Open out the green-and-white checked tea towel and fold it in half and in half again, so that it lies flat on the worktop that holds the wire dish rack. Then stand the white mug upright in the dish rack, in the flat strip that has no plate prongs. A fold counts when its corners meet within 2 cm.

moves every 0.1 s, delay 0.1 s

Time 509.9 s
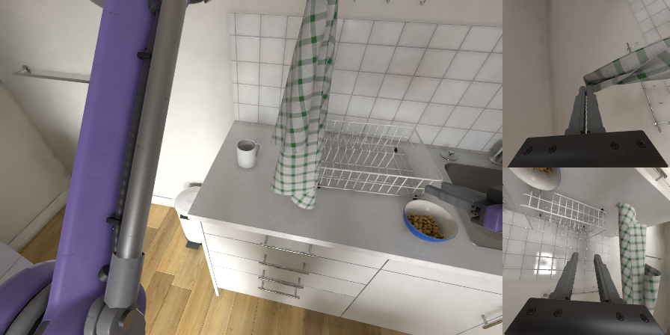C543 R604600340483543589402505479030e535555222 L525487380577469556500588548002e464556262

hold
hold
hold
hold
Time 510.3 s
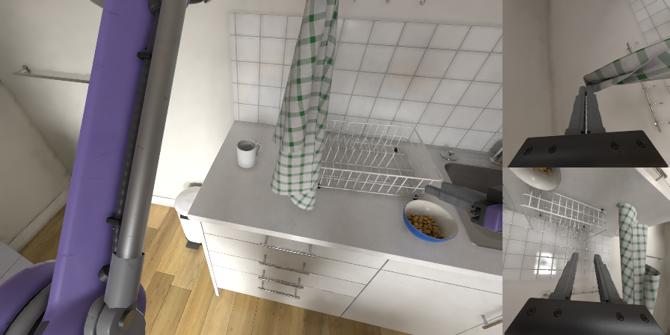C543 R604600340483543589402505479030e535555222 L525487380577469556500588548002e464556262

hold
hold
hold
hold
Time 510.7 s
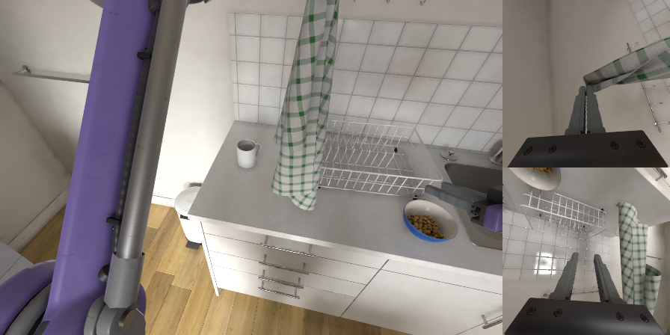C543 R604600340483543589402505479030e535555222 L525487380577469556500588548002e464556262

hold
hold
hold
hold
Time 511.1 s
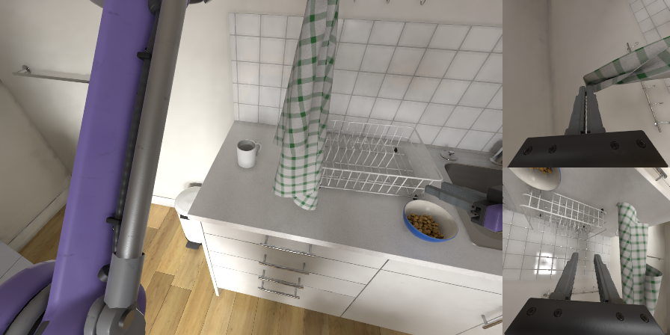C543 R604600340483543589402505479030e535555222 L525487380577469556500588548002e464556262

hold
hold
hold
hold
